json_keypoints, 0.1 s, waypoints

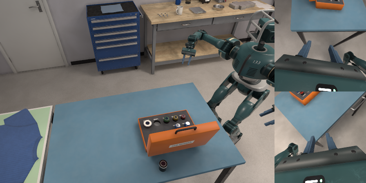R 412 -324 973, 58 41 -71, 58 -82 0, 36. L 403 359 957, 58 -41 -71, -58 -82 0, 60. Base. Camera 1396 559 1857, -36 -63 -69, -85 52 -3
{"right": {"points": [342.3, -372.6, 1057.2, 395.8, -300.8, 972.4, 428.3, -347.0, 972.6]}, "left": {"points": [334.1, 408.4, 1041.9, 380.2, 326.9, 956.9, 426.2, 391.8, 956.9]}, "base": [0.0, 0.0, 0.000]}

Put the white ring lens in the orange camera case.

{"right": {"points": [344.2, -374.3, 1057.3, 396.2, -301.7, 972.4, 429.4, -347.3, 972.4]}, "left": {"points": [333.8, 407.9, 1041.6, 380.2, 326.0, 957.2, 426.1, 391.1, 956.9]}, "base": [19.3, 38.2, -0.083]}
